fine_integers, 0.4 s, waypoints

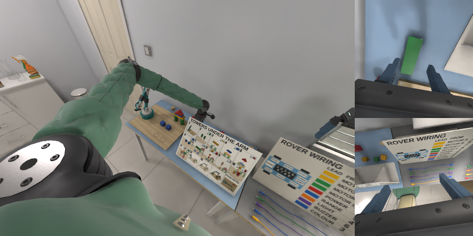R 644 -303 1156, 0 0 -100, 0 -100 0, 110. L 775 254 780, -1 0 -100, -100 4 1, 61. Base. Head 33 44. Camera 134 43 1512, 60 39 -70, 55 -84 -1
64415,-30312,115605,31404,-2,-36,11000,77525,25379,78032,21703,-22647,-50,6118,0,0,0,5776,7671

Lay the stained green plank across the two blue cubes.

64374,-30291,115636,31392,-8,-12,11000,77864,24855,77489,21309,-23112,37,6118,-1,-60,-4,5678,7702
